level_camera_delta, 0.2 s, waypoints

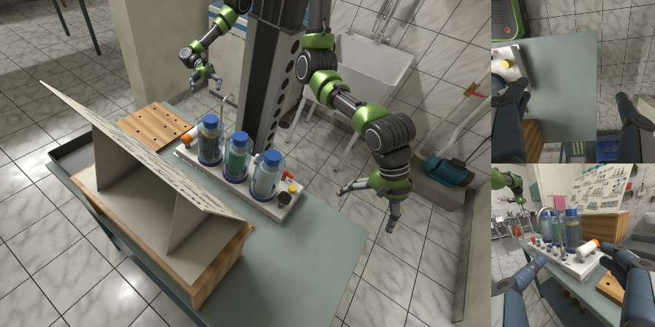R -95 583 899, 15 4 -99, -99 -1 -15, 80, tips 0 -49 145, 12 48 147, -12 48 147. L 394 542 336, 0 100 0, 67 1 -74, 126, tips 0 75 145, 12 -73 147, -12 -73 147. Base. Camera 750, 9 76 65, 99 -12 0

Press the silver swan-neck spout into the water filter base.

done
